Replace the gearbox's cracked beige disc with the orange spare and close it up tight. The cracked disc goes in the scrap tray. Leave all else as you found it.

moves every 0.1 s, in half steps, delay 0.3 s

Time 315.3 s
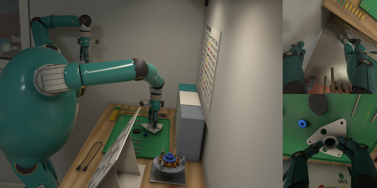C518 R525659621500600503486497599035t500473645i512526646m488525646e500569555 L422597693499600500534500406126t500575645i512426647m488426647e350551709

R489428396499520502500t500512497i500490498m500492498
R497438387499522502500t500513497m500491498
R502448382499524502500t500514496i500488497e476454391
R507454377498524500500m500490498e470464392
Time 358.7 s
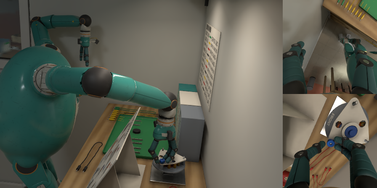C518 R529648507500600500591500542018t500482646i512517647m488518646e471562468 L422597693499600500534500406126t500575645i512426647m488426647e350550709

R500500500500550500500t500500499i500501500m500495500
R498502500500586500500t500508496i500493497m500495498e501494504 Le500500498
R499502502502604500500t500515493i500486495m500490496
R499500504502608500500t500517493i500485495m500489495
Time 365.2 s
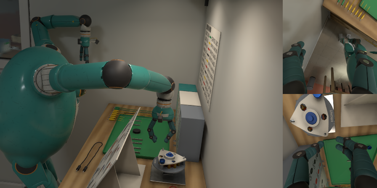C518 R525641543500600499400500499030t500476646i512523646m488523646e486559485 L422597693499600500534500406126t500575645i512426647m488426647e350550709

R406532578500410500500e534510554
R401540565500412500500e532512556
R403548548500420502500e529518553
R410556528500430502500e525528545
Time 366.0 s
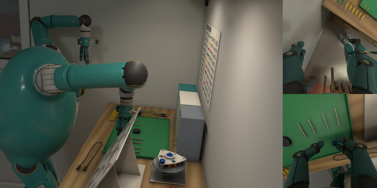C518 R486657572500600500473500404030t500476646i512523646m488523646e499567506 L422598693499600500534500406126t500575645i512426647m488426647e350550709

hold
R502500500
hold
R500500500
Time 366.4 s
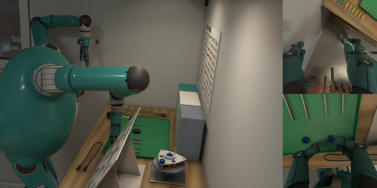C518 R480662571500600500487500401030t500476646i512523646m488523646e500569507 L422598693499600500534500406126t500575645i512426647m488426647e350550709

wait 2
R502514500
R504526499
R504528499
R502520500
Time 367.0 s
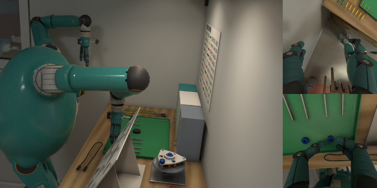C518 R480663571500600500486500401030t500476646i512523646m488523646e500570507 L422598693499600500534500406126t500575645i512426647m488426647e350550709

R500512500
hold
hold
hold
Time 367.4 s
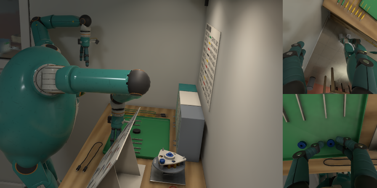C518 R481667571500600500486500401030t500476646i512523646m488523646e501573508 L422598693499600500534500406126t500575645i512426647m488426647e350550709

Rt500509500i500492500m500492500
Rt500512500i500488500m500488500
Rt500511500
Rt500504499i500497499m500497499
Rt500506497i500496498m500496498
Rt500510495i500493497m500493497
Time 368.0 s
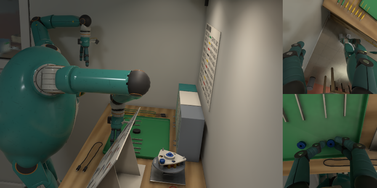C518 R481667571500600500486500401015t500484646i512516647m488516647e501573508 L422598693499600500534500406126t500575645i512426647m488426647e350550709

R502488501500496500500i500493497
R505464503500488500500t500510496i500492497m500491497
R519442504500468500500
R539430501500440500500e483442481
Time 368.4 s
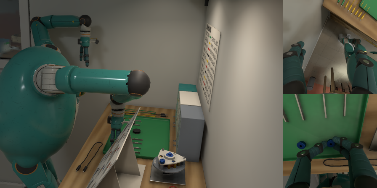C518 R481667570500600500487500401012t500486645i512515646m488515646e501572507 L422598693499600500534500406126t500575645i512426647m488426647e350550709

R557430490500422500500
R566442476498418500500
R570452467498416500500
R572462458498414500500
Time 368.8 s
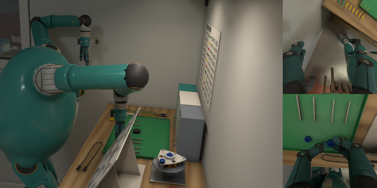C518 R487654571500600501519500402012t500486645i512514646m488515646e497562503 L422598693499600500534500406126t500575645i512426647m488426647e350550709

R575470453500414500500
R574478447500414500500e474492461
R573482443500412500500
R572486439498412500500
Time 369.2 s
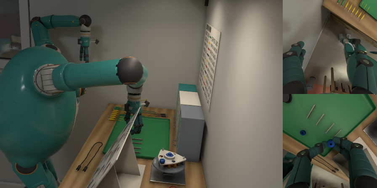C518 R503644563500600500573500432012t500486645i512514646m488515646e491559492 L422598693499600500534500406126t500575645i512426647m488426647e350550709

R570494434498412500500
R570494432500412500500
R559500430500416500500
R546506433500426498500
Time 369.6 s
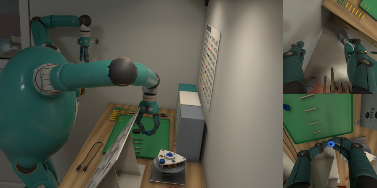C518 R519641550500600500599500490012t500486645i512514646m488515646e487560485 L422598693499600500534500406126t500575645i512426647m488426647e350550709

R528510446500448498500
R511512462500472498500e489496488
R502510481500488500500e495496495
hold
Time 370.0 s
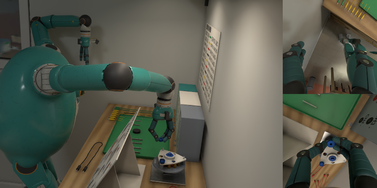C518 R531641536500600500589500546012t500486645i512514646m488515646e484562480 L422598693499600500534500406126t500575645i512426647m488426647e350550709

hold
hold
hold
hold
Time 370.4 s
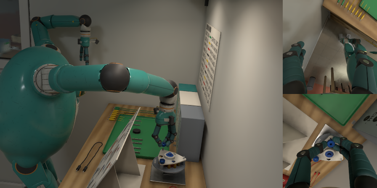C518 R532643532500600500585500553012t500486645i512514646m488515646e483561479 L422598693499600500534500406126t500575645i512426647m488426647e350550709

hold
R500510502500492498500
R500520502500486498500
R502522500
R502516500
R500510500
hold
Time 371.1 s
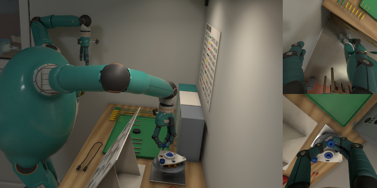C518 R532646532501600500581499558012t500486645i512514646m488515646e483562480 L422598693499600500534500406126t500575645i512426647m488426647e350550709

hold
R500500502500548500500
R499500502500598500500
R499500502500616500500
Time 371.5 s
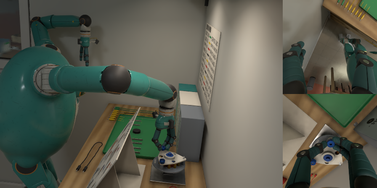C518 R532647532501600500581499558012t500485645i512514646m488514646e484563480 L422598693499600500534500406126t500575645i512426647m488426647e350550709

R500500502500618502500e501492504
R500500502502618500500
R500500502500620500500
R500502502500618500500
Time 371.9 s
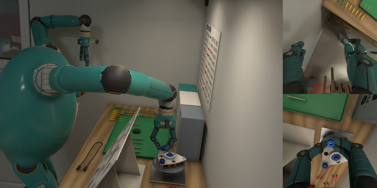C518 R531647532500600500600500494012t500485645i512514646m488514646e484562480 L422598693499600500534500406126t500575645i512426647m488426647e350550709

R500502502500618500500e501492504
R500500502502620500500
R500500502502620500500
R502500501500618500500
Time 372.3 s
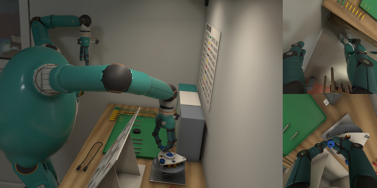C518 R532648533500600500558500418012t500485645i512514646m488514646e484562481 L422598693499600500534500406126t500575645i512426647m488426647e350550709

R502500501500618500500e504494507
R502500501500618500500
R502500500502618500500
R500500500502618500500
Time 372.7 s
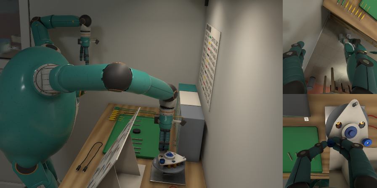C518 R532648533500600500473500404012t500486645i512514646m488514646e485561482 L422598693499600500534500406126t500575645i512426647m488426647e350550709

R500500500500618500500e501492504
R500500500500620500500
R500500500500620500500
R500500500500618500500e499492502
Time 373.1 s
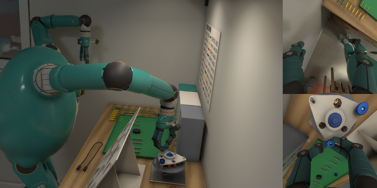C518 R533648533500600500408500461012t500485645i512514646m488514646e485560482 L422598693499600500534500406126t500575645i512426647m488426647e350550709

R500500500500618500500
R500500500502618500500
R498502500502610500500
R500500500500570500500
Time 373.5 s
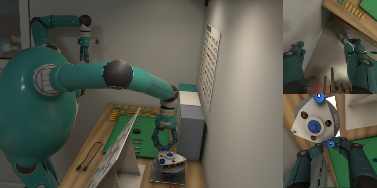C518 R533647532500600500412500547012t500485645i512514646m488514646e485559483 L422597693499600500534500406126t500575645i512426647m488426647e350550709

R500500502500526500500
hold
hold
hold
